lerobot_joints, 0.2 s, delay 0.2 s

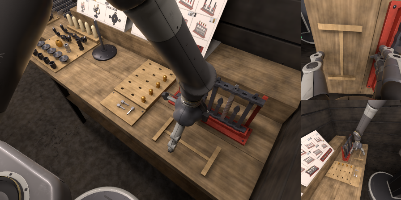R joints 16 44 -12 109 10 33 -38, 517 -225 44, 0 0 -100, 98 -19 0, 152, tips 0 -92 176, 30 91 178, 0 84 181, -30 91 178. Torso joints 834. Base. Camera 170 -303 668, 52 33 -79, 47 -88 -6
{"j1.pos": 16.1, "j2.pos": 44.4, "j3.pos": -12.2, "j4.pos": 109.2, "j5.pos": 9.8, "j6.pos": 32.9, "j7.pos": -38.5, "grip.pos": 100, "thumb_x.pos": 0.0, "thumb_y.pos": -92.2, "thumb_z.pos": 175.6, "index_x.pos": 30.3, "index_y.pos": 91.1, "index_z.pos": 177.7, "middle_x.pos": 0.0, "middle_y.pos": 84.5, "middle_z.pos": 180.7, "ring_x.pos": -30.3, "ring_y.pos": 90.5, "ring_z.pos": 177.9, "t1.pos": 834.0, "forward.pos": 0.0, "left.pos": 0.0, "turn_left.pos": 0.0}

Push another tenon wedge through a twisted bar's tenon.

{"j1.pos": 15.4, "j2.pos": 44.9, "j3.pos": -12.5, "j4.pos": 107.9, "j5.pos": 9.3, "j6.pos": 34.1, "j7.pos": -37.9, "grip.pos": 100, "thumb_x.pos": 0.0, "thumb_y.pos": -91.8, "thumb_z.pos": 175.5, "index_x.pos": 30.3, "index_y.pos": 90.7, "index_z.pos": 177.5, "middle_x.pos": 0.0, "middle_y.pos": 90.9, "middle_z.pos": 177.6, "ring_x.pos": -30.3, "ring_y.pos": 90.6, "ring_z.pos": 177.8, "t1.pos": 834.1, "forward.pos": 0.1, "left.pos": 0.0, "turn_left.pos": 0.0}
